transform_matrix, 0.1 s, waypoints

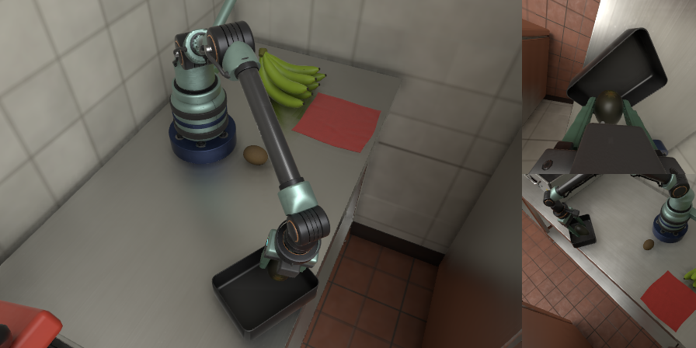R 356 -302 76, -24 20 -95, -94 -29 18, 49. Camera 501 -679 759, -30 61 -73, 90 44 0
matrix: 0.240 -0.940 -0.241 0.356 -0.935 -0.291 0.205 -0.302 -0.262 0.176 -0.949 0.076; gripper: 0.049

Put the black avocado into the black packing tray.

matrix: 0.240 -0.940 -0.244 0.354 -0.935 -0.291 0.203 -0.306 -0.262 0.179 -0.948 0.031; gripper: 0.043
